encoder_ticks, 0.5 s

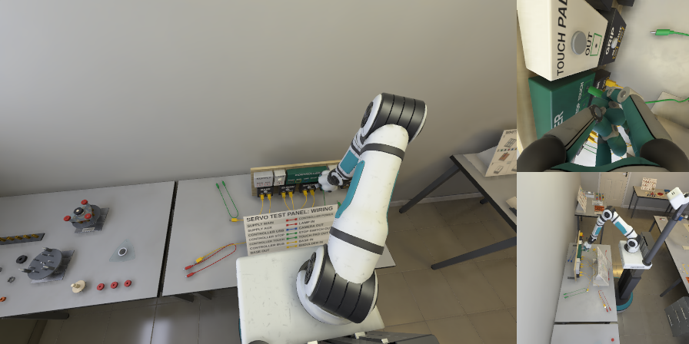R joints 31 52 112 -55 -13 -114, 547 -243 981, 42 -4 -91, -68 65 -34, 19, tips 0 32 86, 7 0 144, -3 -10 124, -3 9 144, 18 6 102. Torso joints 937. Base. Camera 12 174 1875, 59 -9 -80, -14 -99 0
2406,2645,3328,1427,1898,748,19,0,32,86,7,0,144,-3,-10,124,-3,9,144,18,6,102,937,0,0,2048

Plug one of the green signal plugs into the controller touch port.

2400,2650,3312,1411,1900,769,23,0,29,100,-12,6,129,-13,-18,106,5,-7,132,21,7,91,937,0,0,2048
